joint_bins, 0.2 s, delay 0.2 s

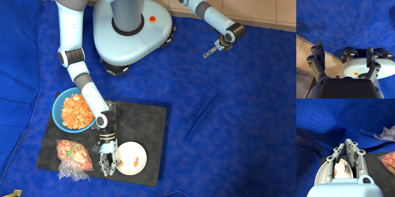R joints 29 26 81 -27 -35 -102, 670 -546 138, 77 -51 -38, -62 -73 -29, 3. L joints 32 0 95 0 -115 0, 472 241 57, -21 0 -98, 0 -100 0, 104. Torso joints 56. Camera 752 -404 1147, -24 18 -96, 59 80 0

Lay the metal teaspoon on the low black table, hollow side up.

136 114 123 100 101 140 0 128 128 128 128 128 128 255 128
